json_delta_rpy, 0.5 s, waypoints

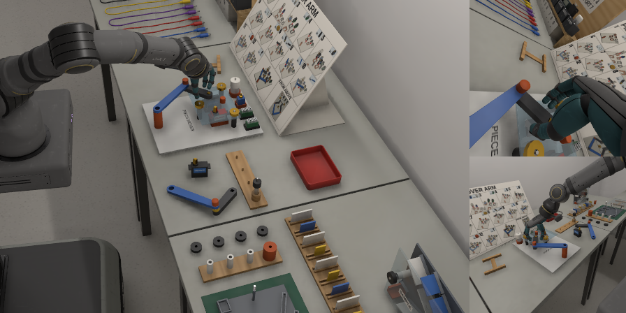R 519 147 68, 0 1 -100, 59 81 0, 37, tips 13 14 104, 18 64 105, 4 64 105. Camera 353 -1159 1134, 14 69 -71, 99 -16 4

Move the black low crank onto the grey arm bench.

{"arm": {"position": {"x": -0.8, "y": 0.7, "z": -6.7}, "thumb": {"thumb_x": -0.2, "thumb_y": 0.5, "thumb_z": 0.0}, "index": {"index_x": 0.7, "index_y": -0.2, "index_z": -0.2}, "middle": {"middle_x": 0.0, "middle_y": 0.1, "middle_z": 0.0}}}
